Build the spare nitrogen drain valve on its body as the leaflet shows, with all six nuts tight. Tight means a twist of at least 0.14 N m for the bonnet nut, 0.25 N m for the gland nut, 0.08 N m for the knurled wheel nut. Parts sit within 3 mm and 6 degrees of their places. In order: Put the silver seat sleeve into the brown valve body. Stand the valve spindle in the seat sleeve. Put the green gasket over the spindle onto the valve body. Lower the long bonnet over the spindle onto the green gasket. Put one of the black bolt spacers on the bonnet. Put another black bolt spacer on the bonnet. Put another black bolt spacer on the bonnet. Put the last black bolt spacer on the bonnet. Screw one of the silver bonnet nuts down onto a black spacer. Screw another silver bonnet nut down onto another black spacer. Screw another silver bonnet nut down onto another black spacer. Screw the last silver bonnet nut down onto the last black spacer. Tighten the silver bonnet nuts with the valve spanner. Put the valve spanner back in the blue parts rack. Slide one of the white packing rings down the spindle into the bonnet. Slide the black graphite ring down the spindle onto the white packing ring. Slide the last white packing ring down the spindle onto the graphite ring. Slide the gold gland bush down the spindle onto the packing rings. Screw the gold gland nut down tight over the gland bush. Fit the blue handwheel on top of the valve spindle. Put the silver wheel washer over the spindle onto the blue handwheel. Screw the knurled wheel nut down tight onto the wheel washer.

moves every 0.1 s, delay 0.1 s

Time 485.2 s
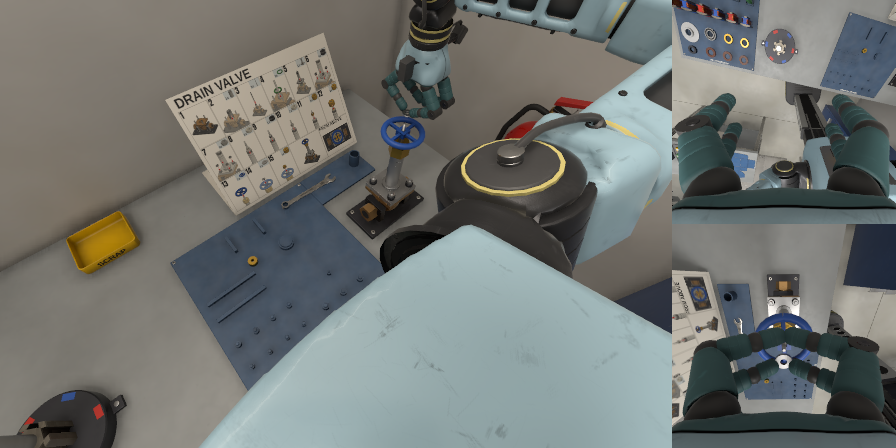C558 R537594374506600504565499424000t519494609i519507609m481512609r481487609e590535319 L397521239500600500561500579100t519558631i519442631m481442631r481558631e417499173 E448558

R500514497
R500513497i500498499
R500511498
R500510498
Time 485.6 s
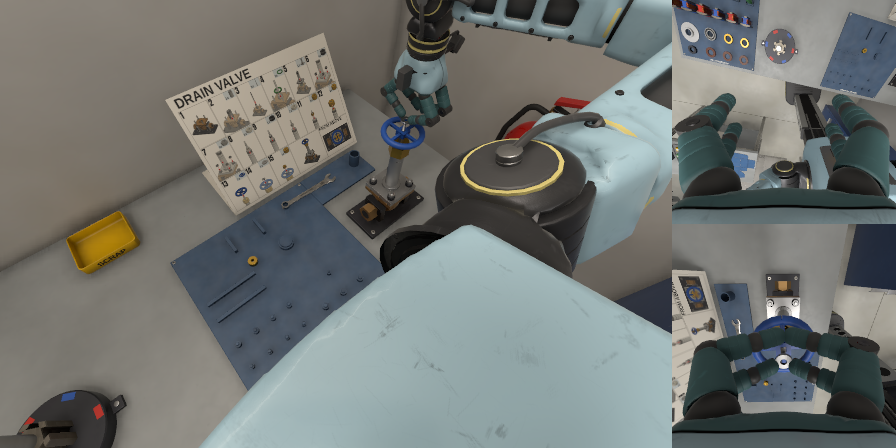C558 R537599373506600504565499424000t519494609i519507609m481512609r481487609e590535320 L397521239500600500561500579100t519558631i519442631m481442631r481558631e417499173 E448558

R500510499500500500500
R500508498
R501506498
hold
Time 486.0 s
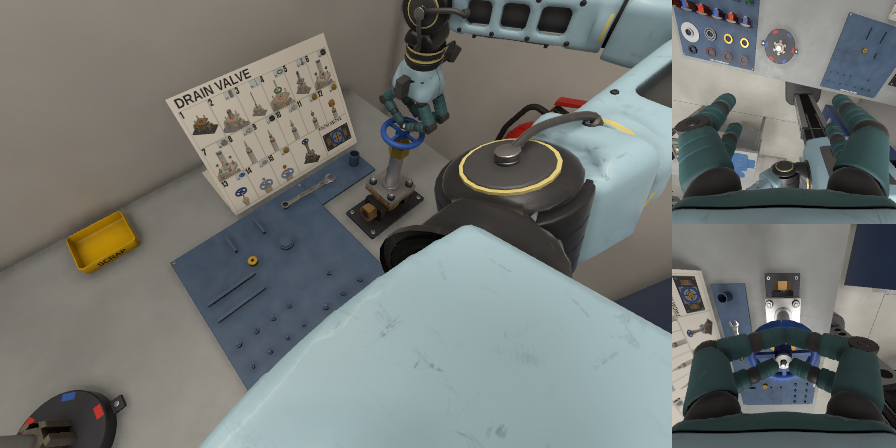C558 R537603373506600504565499424000t519494609i519507609m481512609r481487609e590535320 L397521239500600500561500579100t519558631i519442631m481442631r481558631e417499173 E448558

hold
R500499499
hold
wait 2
R500498498t500499500i500500499m500498499r500502499
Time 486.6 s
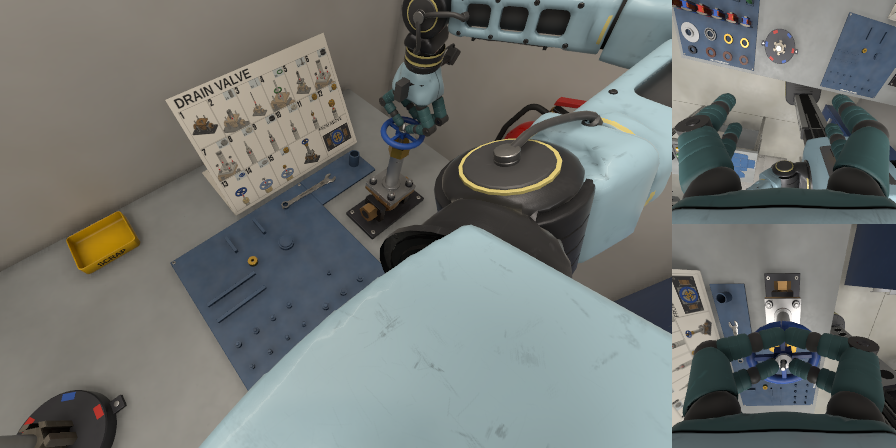C558 R537603373506600504565499424000t519494609i519507609m481512609r481487609e590535320 L397521239500600500561500579100t519558631i519442631m481442631r481558631e417499173 E448558

R500495498t500494501i500505500m500501500r500499500
R500487498t500489500i500510500m500505500r500496500
R500480498t500489500i500511500m500506500r500495500e501503499
R498476497
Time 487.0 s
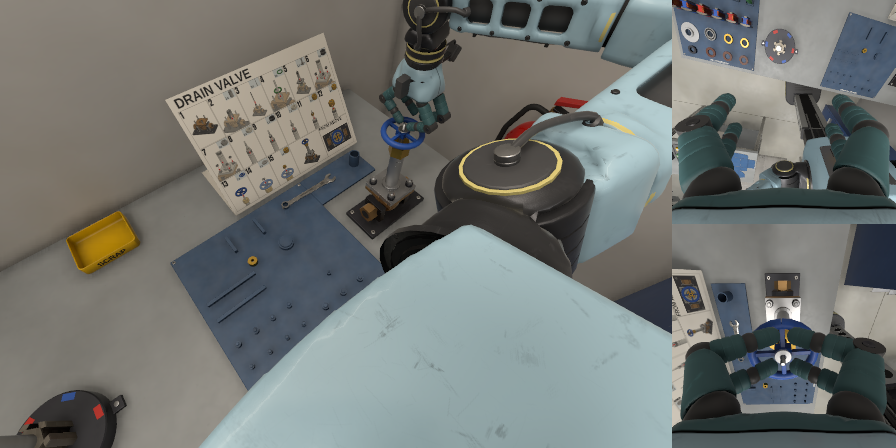C558 R537600373506600504565499424013t519485609i519514609m481516609r481484609e590535320 L397521239500600500561500579100t519558631i519442631m481442631r481558631e417499173 E448558

R493476495i500504500
R484481490
R473488484
R463498478
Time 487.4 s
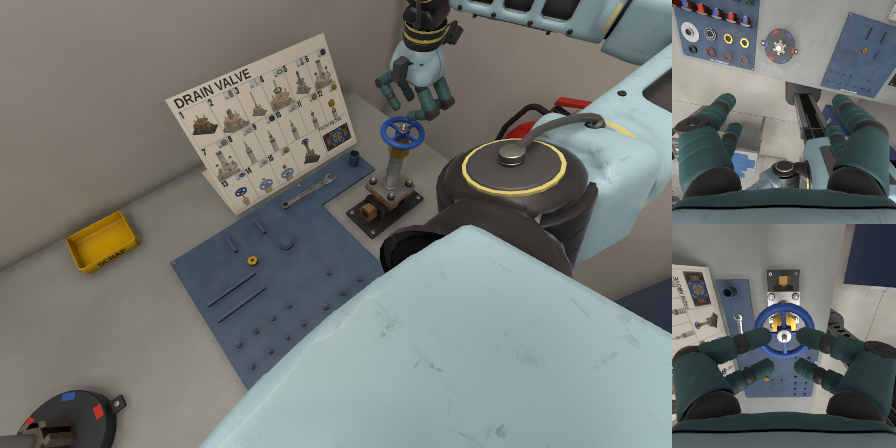C558 R532593370506600504565499424021t519482609i519518609m481518609r481482609e589536321 L397521239500600500561500579100t519558631i519442631m481442631r481558631e416499173 E448558

R456508473
R452521471499499501500
R451533470499498501500
R451541471499497502500
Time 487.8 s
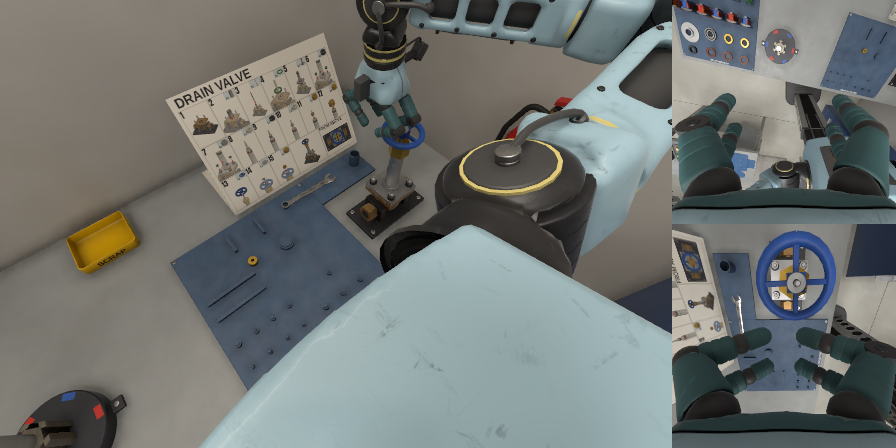C558 R516599361506600504565499424021t519482609i519518609m481518609r481482609e583539330 L397521239500600500561500579100t519558631i519442631m481442631r481558631e417499173 E448558

R451546472499496502500
R451548473499495502500
R451549474499495502500
R450549475499495503500
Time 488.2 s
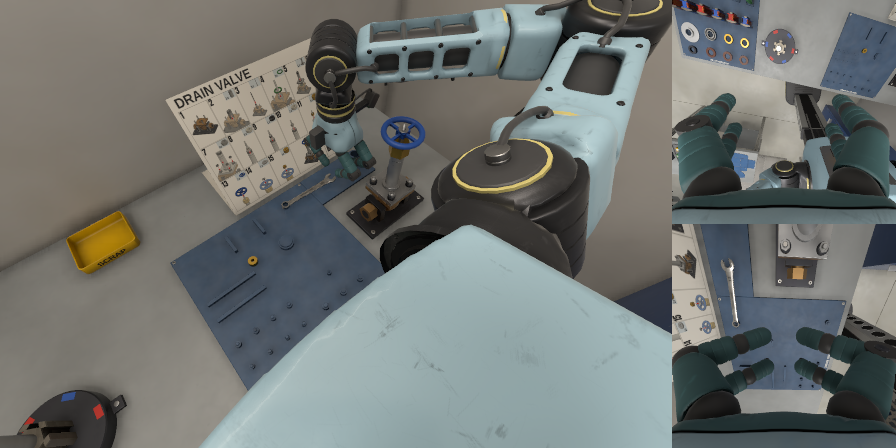C558 R498616352505600502569498428021t519482609i519518609m481518609r481482609e571549341 L397521239500600500561500579100t519558631i519442631m481442631r481558631e417499173 E448558

R450548475499495503500
R449548475499495503500
R449548476499495503500e449538511
R450548477499496502500e448534507
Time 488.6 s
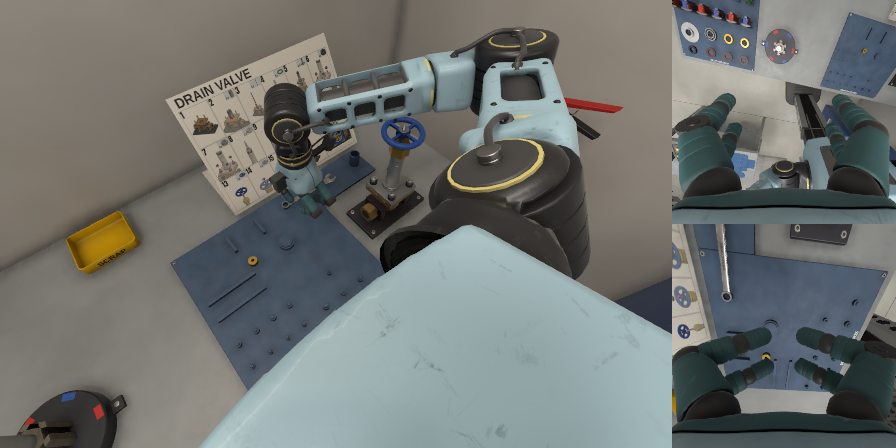C558 R480633343503600500573498432021t519482609i519518609m481518609r481482609e554562347 L397521239500600500561500579100t519558631i519442631m481442631r481558631e417498172 E448558

R452546478500496502500
R456543480500496502500
R461539482
R469534485500498502500
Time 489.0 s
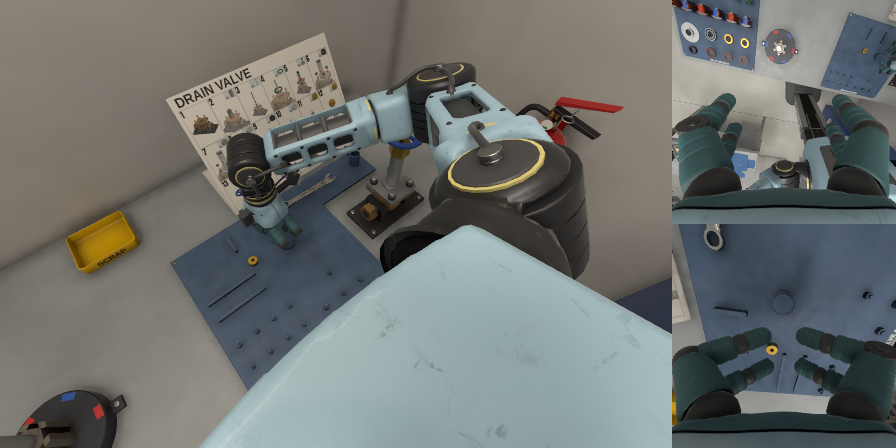C558 R464649336502600499576498435021t519482609i519518609m481518609r481482609e536573347 L397520239500600500561500579100t519558631i519442631m481442631r481558631e417498172 E448558

R476529488
R484522493501499502500
R490515496
R495509498
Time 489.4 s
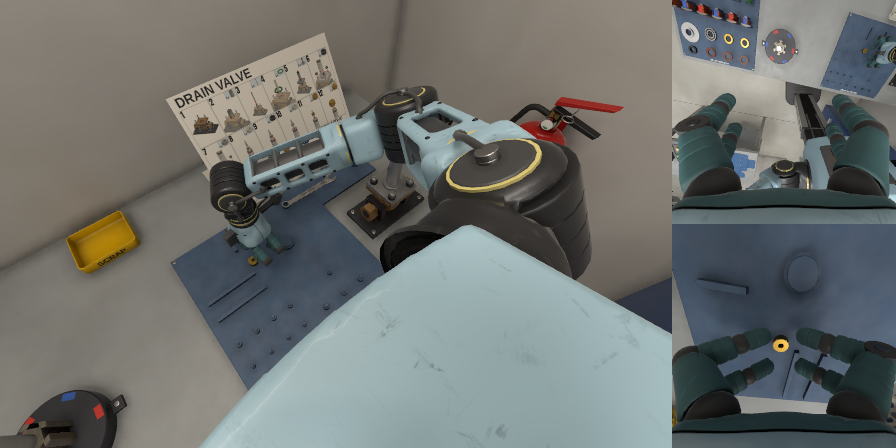C558 R457657333501600499577499436021t519482609i519518609m481518609r481482609e529579345 L397520239500600500561500579100t519558631i519442631m481442631r481558631e417498173 E448558

R498505499
hold
R501501500
hold
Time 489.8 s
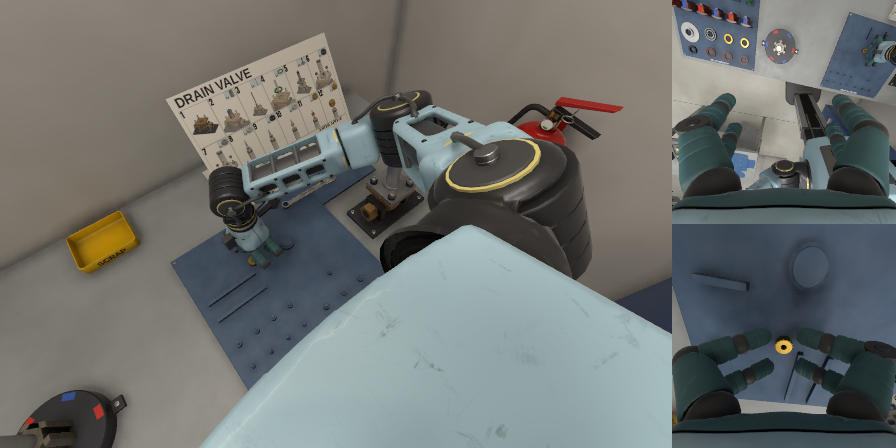C558 R456659333500600500577500436021t519482609i519518609m481518609r481482609e528579344 L397520239500600500561500579100t519558631i519442631m481442631r481558631e417498172 E448558

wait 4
R501500500
hold
hold
R501499500
hold
hold
R501507499
R501514499
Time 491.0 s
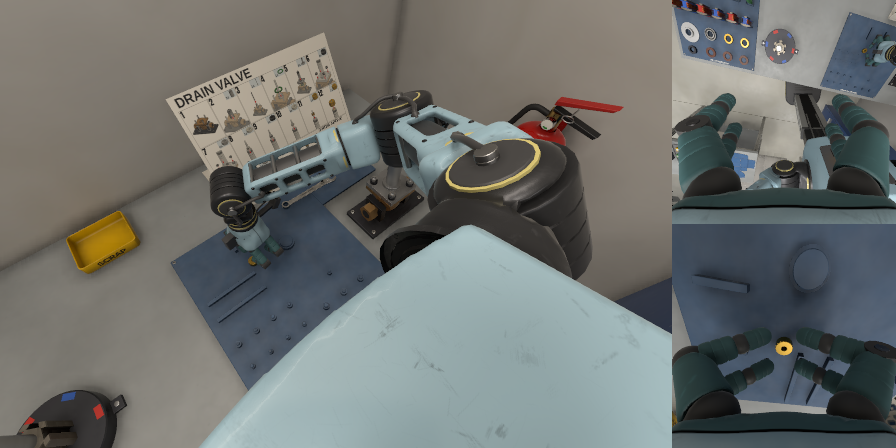C558 R456659333500600500577500436021t519482609i519518609m481518609r481482609e528580344 L397520239500600500561500579100t519558631i519442631m481442631r481558631e417498173 E448558

R502517499
R501514500
hold
hold
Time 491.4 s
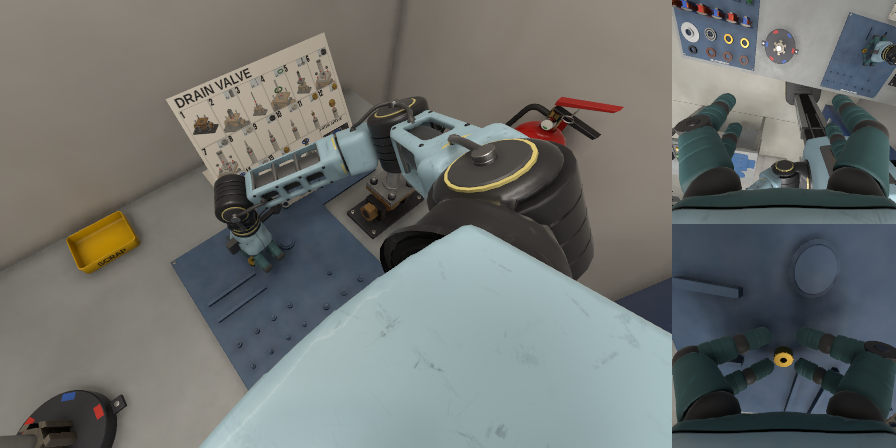C558 R456665333500600500577500436021t519482609i519518609m481518609r481482609e527582343 L397520239500600500561500579100t519558631i519442631m481442631r481558631e417498172 E448558

R501500499
hold
hold
Rt500505500i500495500m500495500r500505500
hold
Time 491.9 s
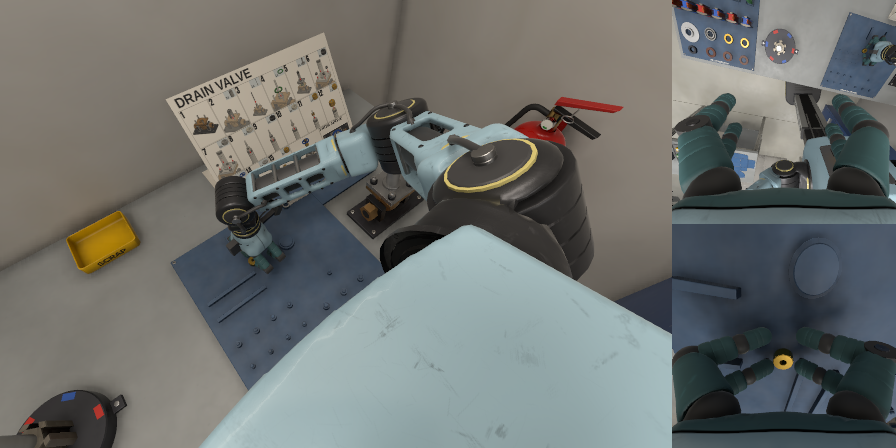C558 R456665333500600500577500436021t519482609i519518609m481518609r481482609e527582343 L397520239500600500561500579100t519558631i519442631m481442631r481558631e417498173 E448558

Rt500505500m500495500
Rt500505500i500495500m500495500r500499500
Rt500505500i500495500m500501500r500499500
Rt500505500m500501500
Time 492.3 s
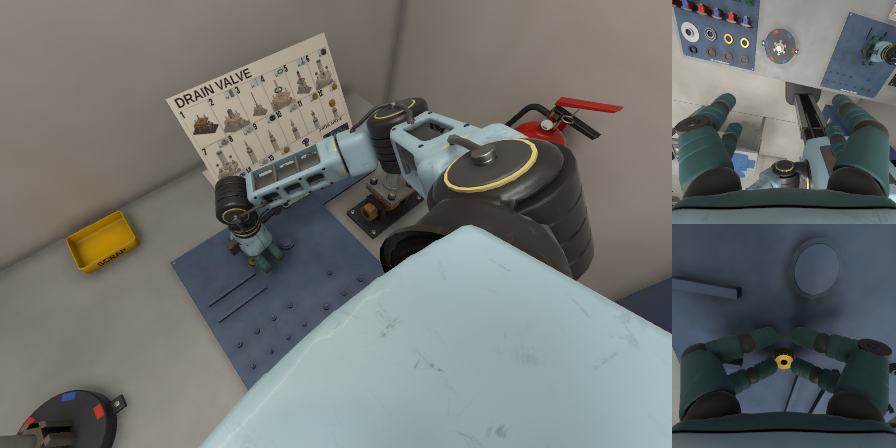C558 R456665333500600500577500436008t519488609i519513609m481513609r481485609e527582343 L397520239500600500561500579100t519558631i519442631m481442631r481558631e417498173 E448558

Rt500505500i500495500
Rt500505500i500495500
Rt500504500
Rt500500499i500499500m500499500r500501500
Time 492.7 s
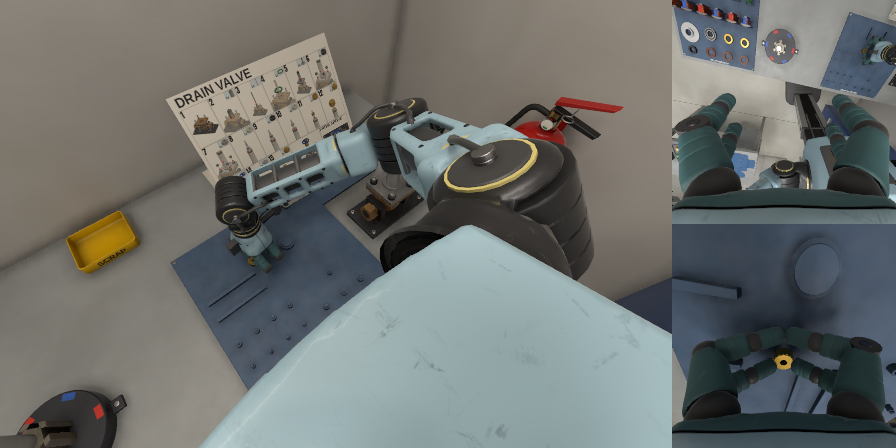C558 R456665333500600500577500436000t519494609i519508609m481515609r481485609e527582343 L397520239500600500561500579100t519558631i519442631m481442631r481558631e417498173 E448558

Rt500501498i500498498m500496498r500504498
Rr500504499
Rt500502499
Rm500497499
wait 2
R501499500
R501497500
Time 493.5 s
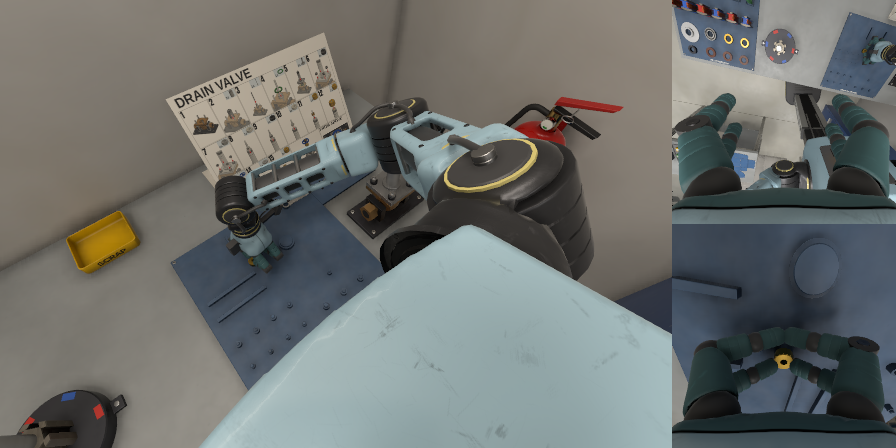C558 R456665333500600500577500436000t519494609i519507608m481513609r481486609e527582343 L397520239500600500561500579100t519558631i519442631m481442631r481558631e417498173 E448558

R501495500
R500493499
R500492499
R501491499
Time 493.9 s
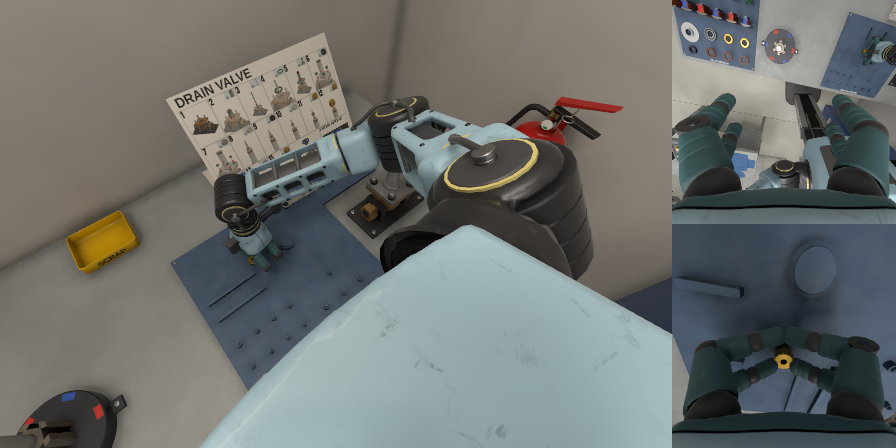C558 R456663333500600500577500436000t519494609i519507608m481513609r481486609e527581343 L397520239500600500561500579100t519558631i519442631m481442631r481558631e417498172 E448558

R501492499
R501493500
hold
hold
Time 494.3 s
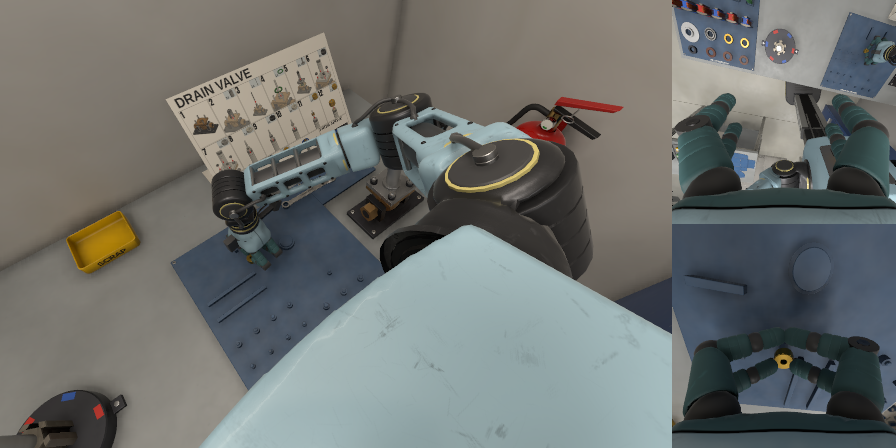C558 R456661333500600500577500436000t519494609i519507608m481513609r481486609e528580344 L397520239500600500561500579100t519558631i519442631m481442631r481558631e417498173 E448558

hold
R501490499
R501479499
R501466501500499500500t500501499
R501458503500497500500
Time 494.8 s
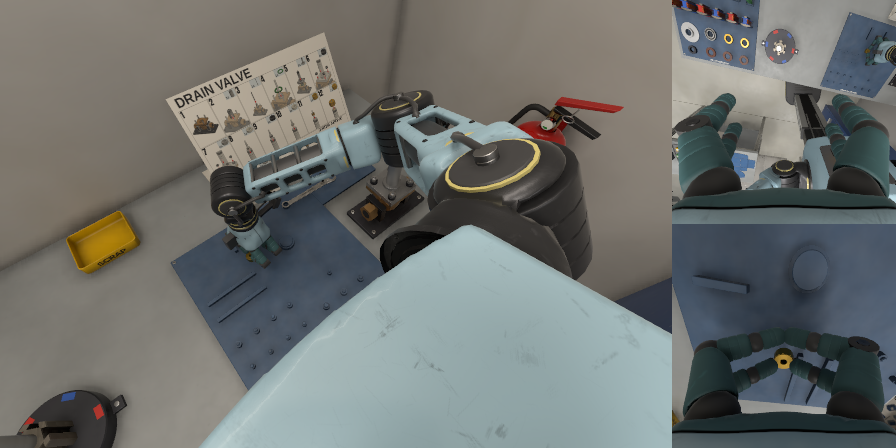C558 R456656333500600500577500436000t519494609i519507608m481513609r481486609e529578345 L397520239500600500561500579100t519558631i519442631m481442631r481558631e417498172 E448558

R502452505500496500500
R502449507500495499500
R503448509500495499500i500499499
R503449511500494499500
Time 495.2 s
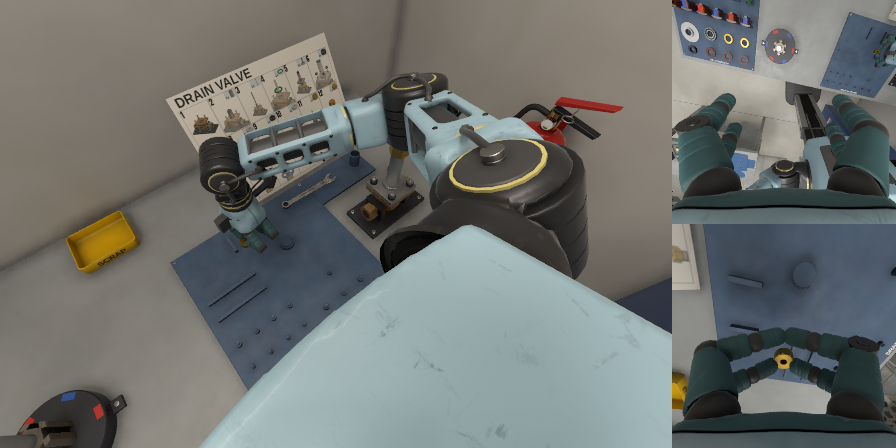C558 R457639335499600500580501440000t519494608i519507608m481513609r481486609e532571348 L397520239500600500561500579100t519558631i519442631m481442631r481558631e417498172 E448558

R503450513500493500500
R503450514500493500500
R503450515500493500500
R502449516500493499500
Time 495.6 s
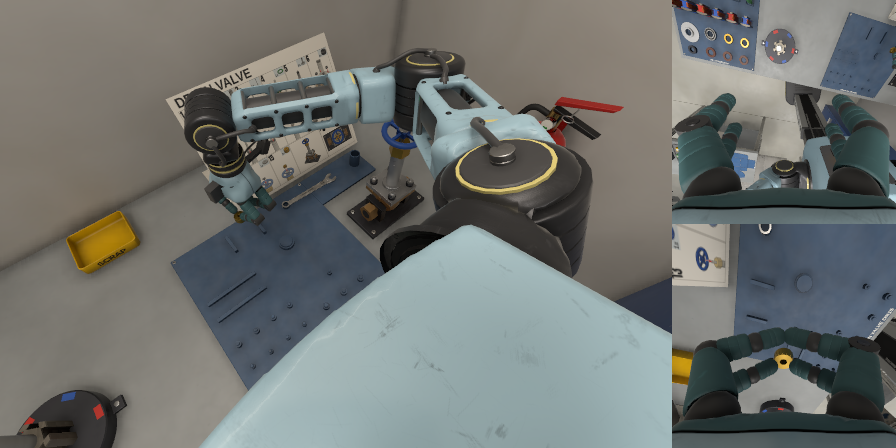C558 R457621340499600501585501447000t519494608i519507608m481513609r481486609e534565350 L397520239500600500561500579100t519558631i519442631m481442631r481558631e417498172 E448558

R502450516500492499500
R501450517500492499500
R501451517500493500500
R500451518500493500500
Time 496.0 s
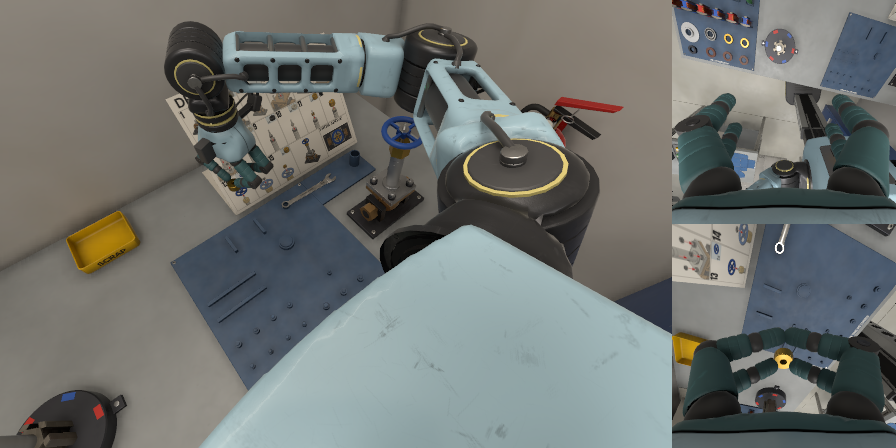C558 R458604346499600500589501455000t519494608i519507608m481513609r481486609e534559351 L397520239500600500561500579100t519558631i519442631m481442631r481558631e417498172 E448558

R501453521500494500500
R502456524500494500500
R504465528500495500500
R505475530501495500500
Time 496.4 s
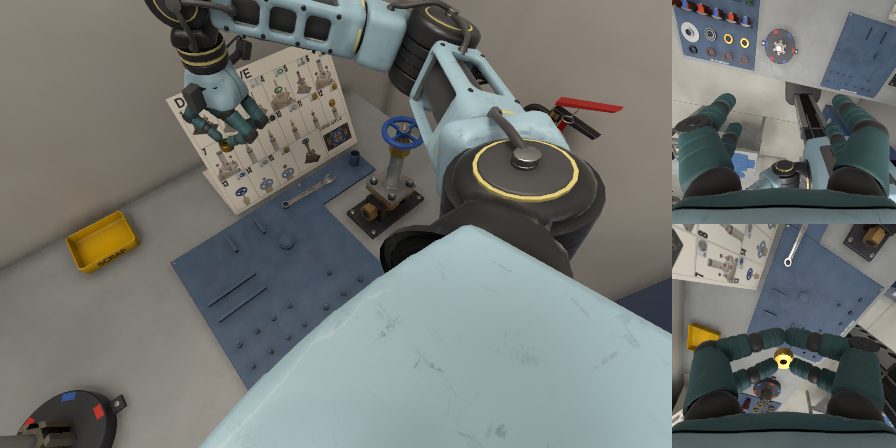C558 R458587354499600500592501462000t519494608i519507608m481513609r481486609e532554352 L397520239500600500561500579100t519558631i519442631m481442631r481558631e417498172 E448558

R507488531
R508498529501497500500
R506506521
R504509512
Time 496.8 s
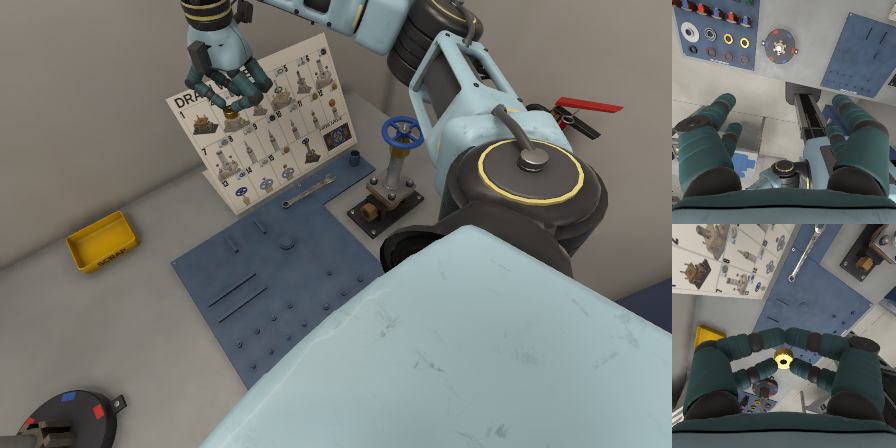C558 R460584365499600500594501466000t519494608i519507608m481513609r481486610e533552352 L397520239500600500561500579100t519558631i519442631m481442631r481558631e417498172 E448558

R503508505i500498499
R502506502
hold
hold
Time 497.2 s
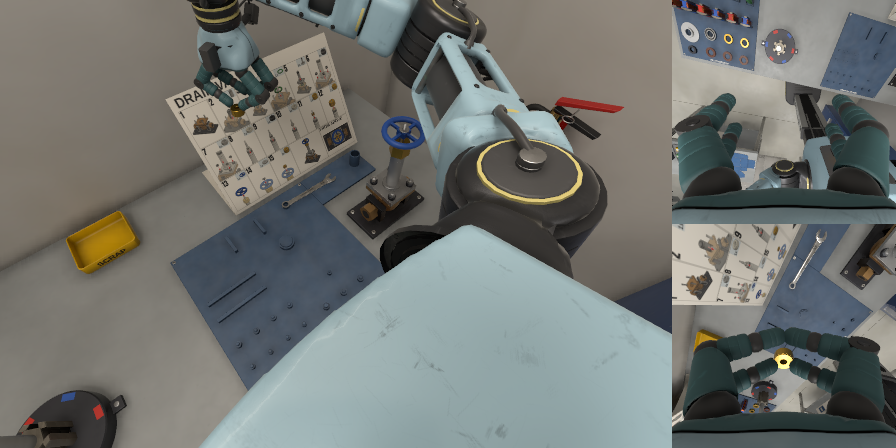C558 R461587367499600500594501467000t519494608i519507608m481513609r481486610e533553352 L397520239500600500561500579100t519558631i519442631m481442631r481558631e417498172 E448558

hold
B500500499
B500500492
B500500479
B500500464
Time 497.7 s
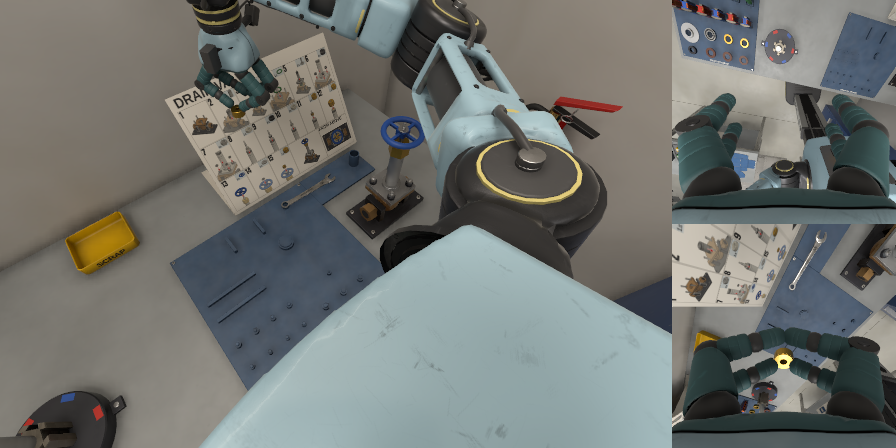C558 R461587368499600500594501466000t519494608i519507608m481513609r481486610e535553352 L397520239500600500561500579100t519558631i519442631m481442631r481558631e417498174 E448558

B500500451
B500500440
B500500432
B500500427
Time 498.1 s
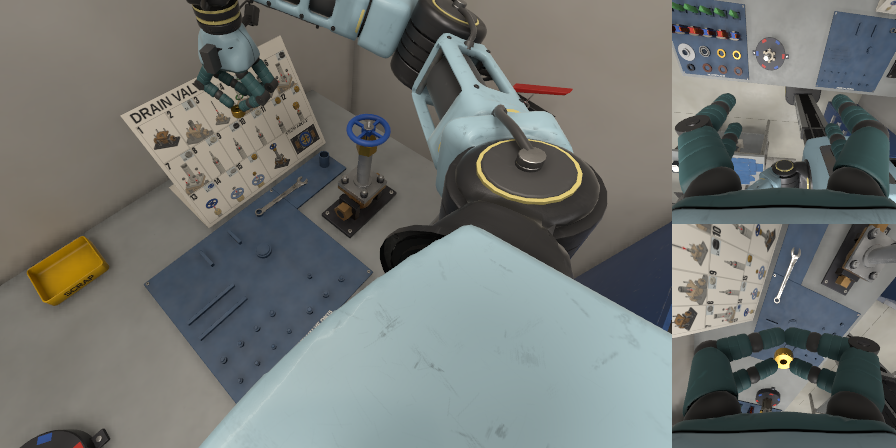C558 R461587368499600500594501466000t519494608i519507608m481513609r481486610e537553351 L397520239500600500561500579100t519558631i519442631m481442631r481558631e416498175 E448558

B500500426
B500500428
B500500433
B500500441
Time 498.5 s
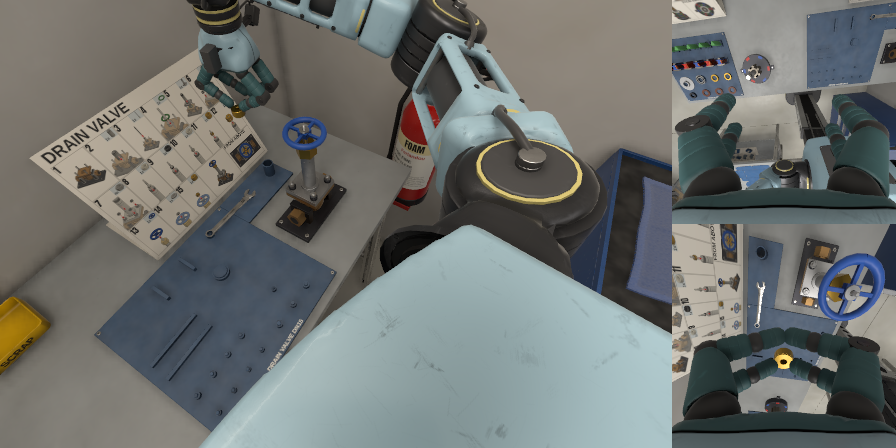C558 R461587367499600500594501466000t519494608i519507608m481513609r481486610e536553351 L397520239500600500561500579100t519558631i519442631m481442631r481558631e416498174 E448558

B500500453
B500500467
B500500482
hold
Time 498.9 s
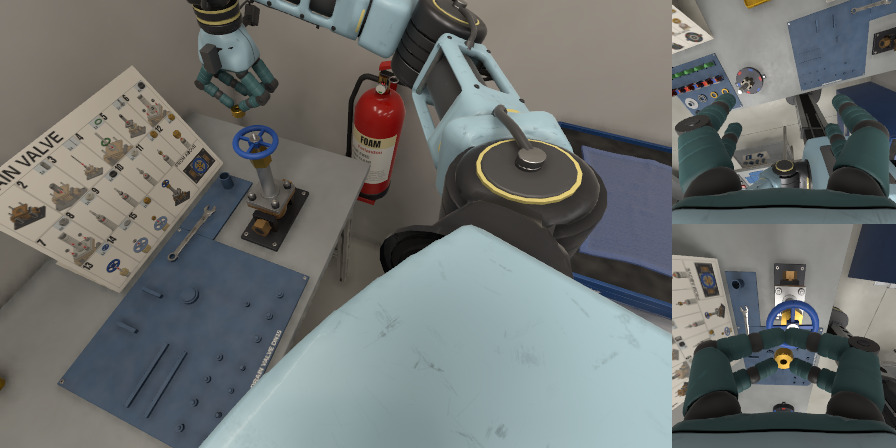C558 R461587367499600500594501466000t519494608i519507608m481513609r481486610e534553351 L397520239500600500561500579100t519558631i519442631m481442631r481558631e417498172 E448558

hold
hold
Ri500499499
hold
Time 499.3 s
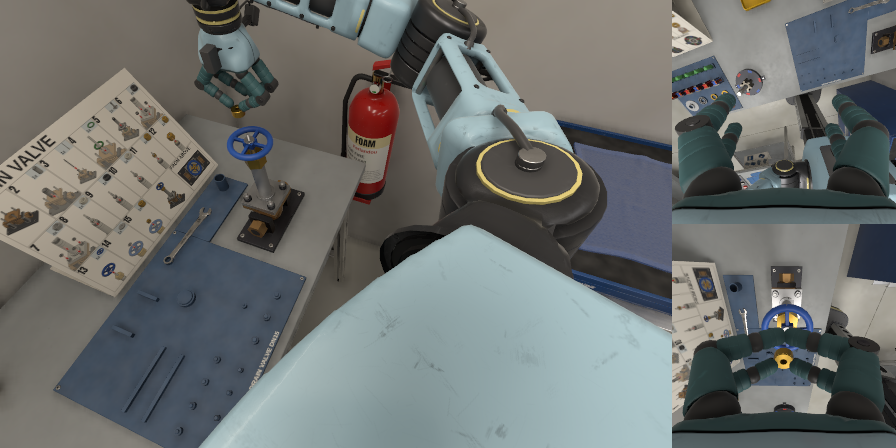C558 R461587368499600500594501466000t519494608i519507608m481513609r481486610e534553352 L397520239500600500561500579100t519558631i519442631m481442631r481558631e417498172 E448558

hold
L508510508501498498500t500502500i500498500m500498500r500502500
R501500499 L515522517502496496500
R501501499 L522534527502494493500
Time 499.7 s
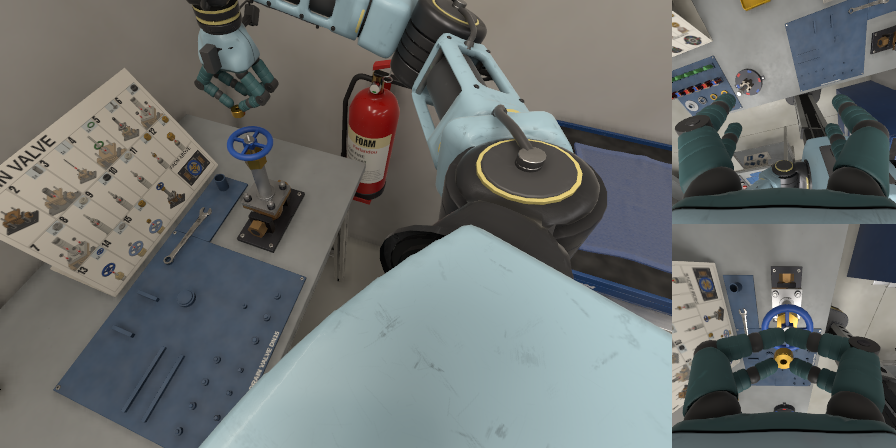C558 R461587367499600500594501466000t519494608i519508608m481513609r481486610e533553352 L398522240501600500560499580102t519559631i519441631m481441631r481559631e416499173 E448558

R501502499 L526541534503491491500
R501502499 L530547540505487487500
R501503499i500498499 L533551545507484483500
R502503498 L535555548509479478500
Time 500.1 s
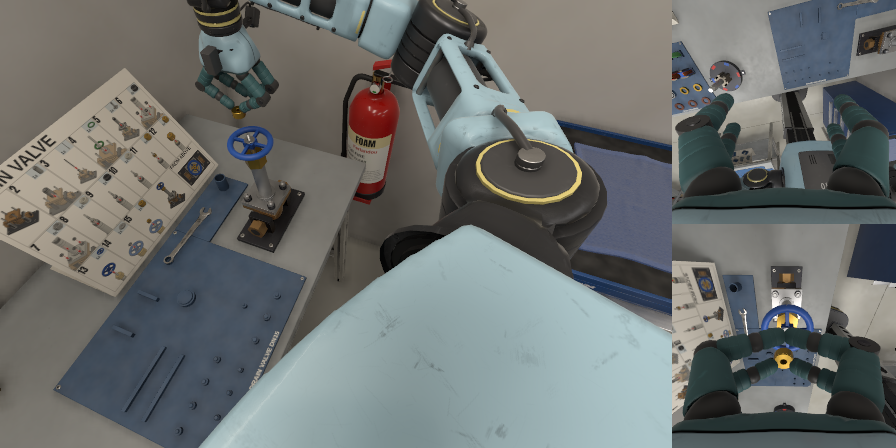C558 R461588367499600500594501466000t519494608i519508608m481513609r481486610e534553352 L407537253513599505549490586104t519560631i519440631m481440631r481560631e413501178 E448558

R502503498 L536557552511475474500
R501504498 L537559554513471470500
R501504498 L538559556514467466500
R501504498 L539559558515463463500
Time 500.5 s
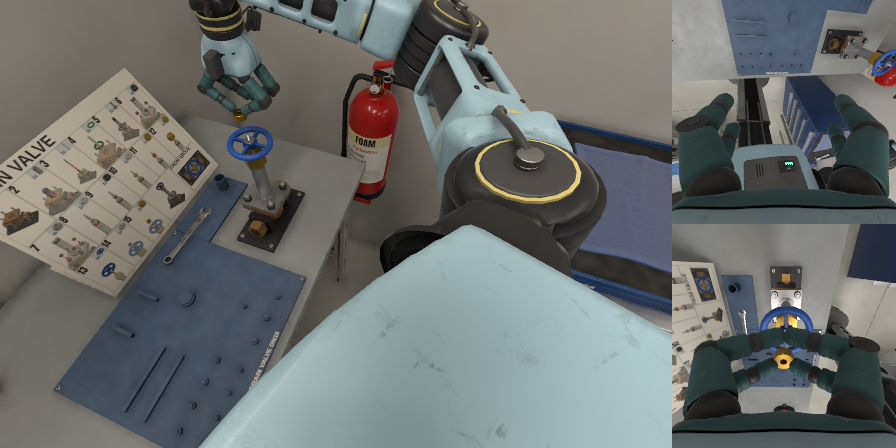C558 R461589367499600500594501466000t519494608i519507608m481513609r481486610e534554352 L421558273538589524515468594104t519560631i519440631m481440631r481560631e405509184 E448558

R502504498 L538558559516461460500
R502504498 L538555560517459459500
R502504498 L536552560517459459500
R502504499 L535549560516460460500
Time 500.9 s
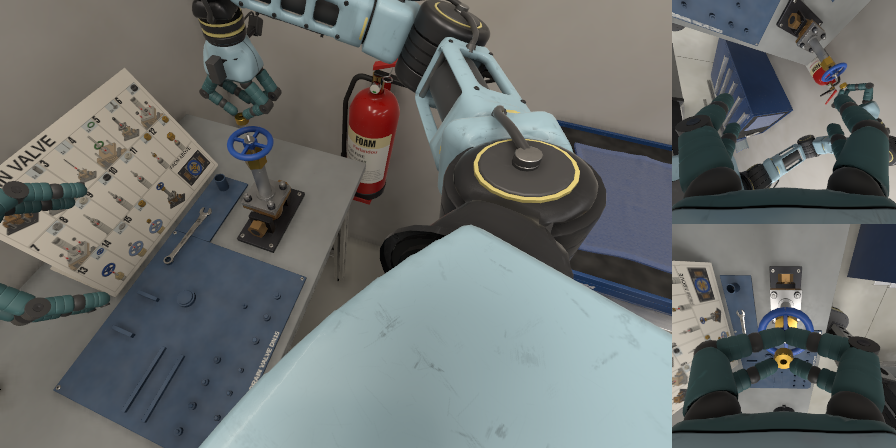C558 R462591367499600500594501467000t519494608i519507608m481513609r481486610e535554352 L435577296555558560455460580104t519560631i519440631m481440631r481560631e396527191 E448558

R502504499 L533547559515461462500
R501504499 L531542558514464465500
R501503498 L529538557512467469500
R501502498 L525532555510472474500
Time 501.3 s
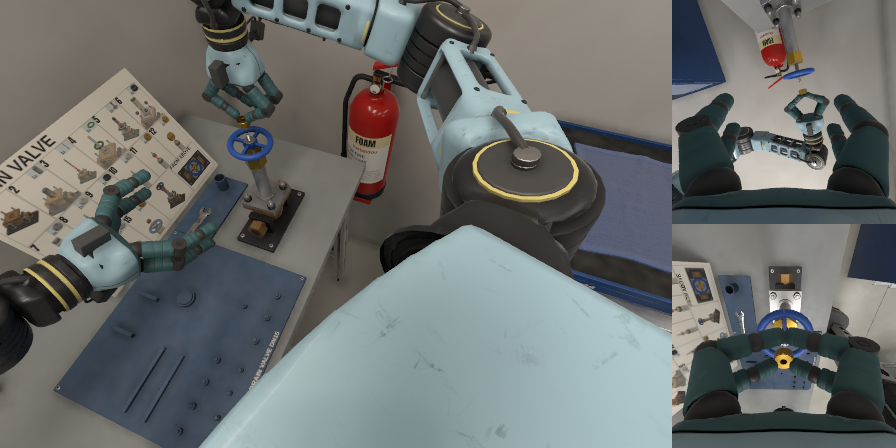C558 R462593367499600500594501466000t519494608i519507608m481513609r481486610e536555351 L446593318540524588413480545104t519560631i519440631m481440631r481560631e396564203 E448558

R502502498 L523528553509478479500
L520523550506485486500
L518520547
L516515544
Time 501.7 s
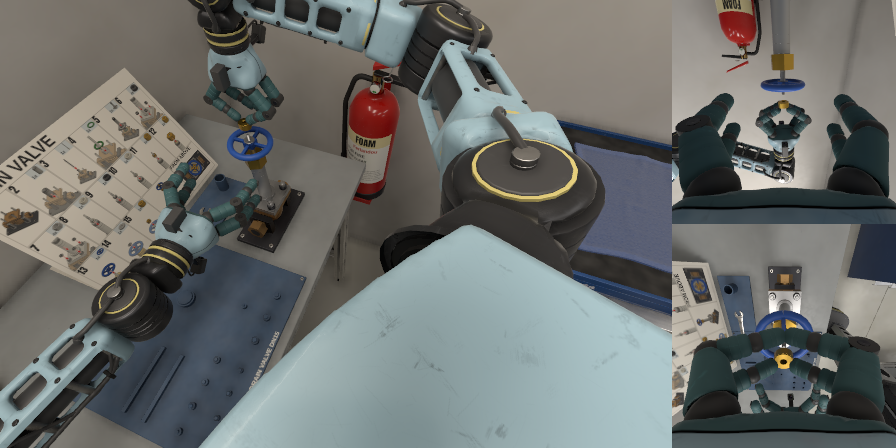C558 R462594367499600500594501466000t519494608i519507608m481513609r481486610e536555351 L454602338522508597403499522104t519560631i519440631m481440631r481560631e414590216 E448558

L513511541501498499500
L511508537
L509506532
L508504526
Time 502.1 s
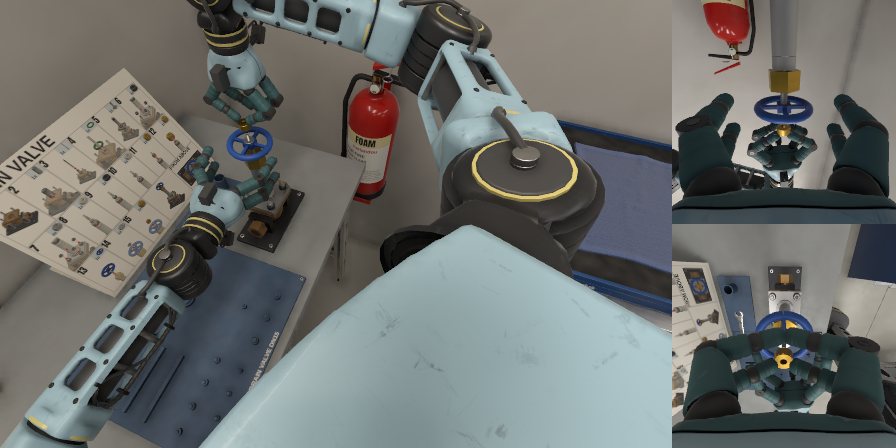C558 R462594367499600500594501466000t519494608i519507608m481513609r481486610e536555351 L458606353521507598402500521104t519560631i519440631m481440631r481560631e427594227 E448558

L506502520
L503501512
hold
hold
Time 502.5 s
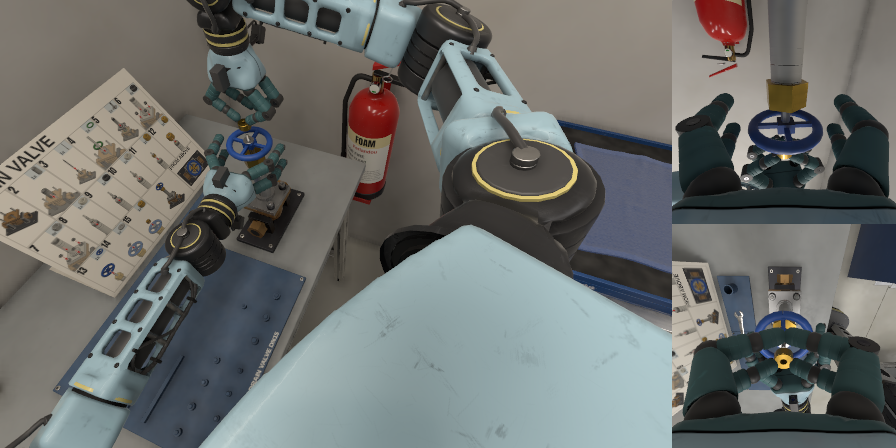C558 R462594367499600500594501466000t519494608i519507608m481513609r481486610e535555351 L460607360520507598402500520104t519560631i519440631m481440631r481560631e433594232 E448558

hold
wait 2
R500499498
R500499497 L500498498
hold
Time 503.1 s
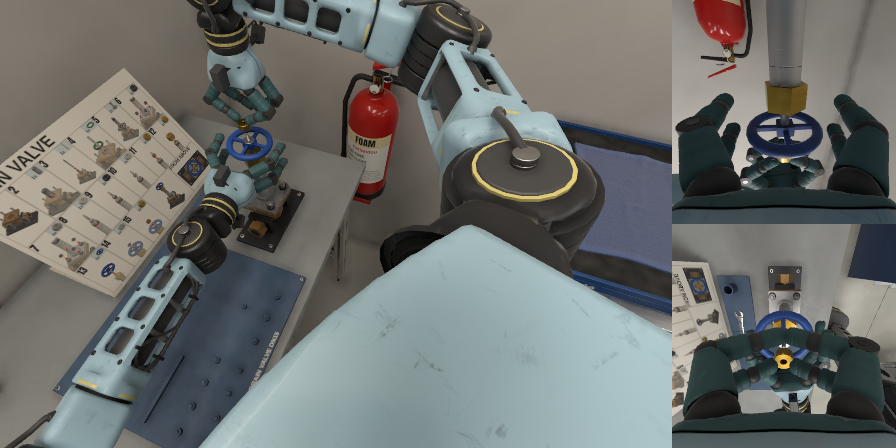C558 R462594367499600500594501466000t519494608i519507608m481513609r481486610e535555351 L460607360520507598402500520104t519560631i519440631m481440631r481560631e433593232 E448558

hold
hold
hold
Lt500488500i500513500m500513500r500487500
hold
